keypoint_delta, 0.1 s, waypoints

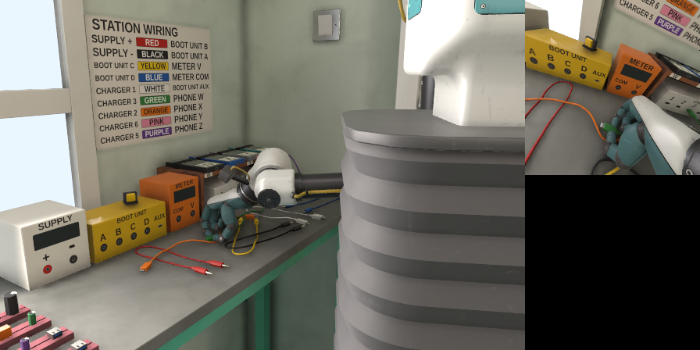R -113 365 914, -27 96 -12, -67 -10 74, 2, tips 18 34 106, 18 58 108, 7 44 70, -10 40 62, -21 39 56. Base. Camera 361, 0 23 97, 100 0 0

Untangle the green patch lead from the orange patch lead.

R495467498497500503504501496t500503499i501495498m500500495r500501496l500500497 B500500500
